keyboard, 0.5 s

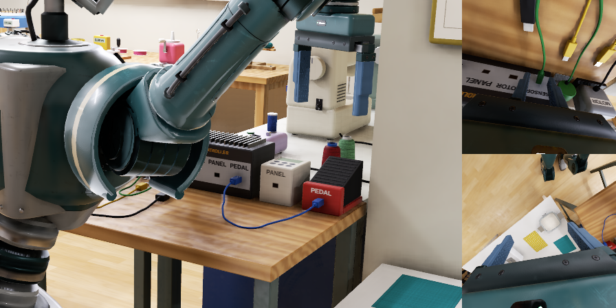R 144 168 1066, 0 100 0, -58 0 81, 110. L -129 433 1755, 17 94 30, -87 0 49, 36. Base. Camera 501, 1 23 97, 100 -3 0

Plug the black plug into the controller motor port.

L> a7 r8 s75 k1 q6 z4
